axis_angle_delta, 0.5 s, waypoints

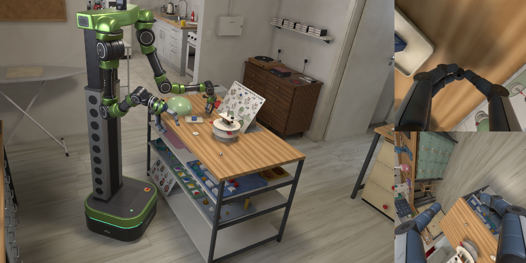R 505 -361 327, 62 -12 -78, -78 -1 -62, 72, tips 0 -45 145, 12 44 147, -12 44 147. L 509 533 45, -3 -7 -100, 37 93 -8, 13, tips 0 16 145, 12 -12 145, -12 -17 146. Base. Camera 1010 -1755 1093, -22 86 -47, 95 29 9

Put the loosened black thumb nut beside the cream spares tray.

right position: 0.0 0.0 0.0; gripper: 7.3; thumb: 0.0 0.0 0.0; index: 0.0 0.0 0.0; middle: 0.0 0.0 0.0
left position: -0.2 0.3 -0.8; rotation: -0.37 -0.27 -0.89 0.4; gripper: 0.0; thumb: 0.0 -0.9 -0.3; index: 0.0 0.5 -0.2; middle: 0.0 1.2 -0.4
base: 0.0 0.0 0.0
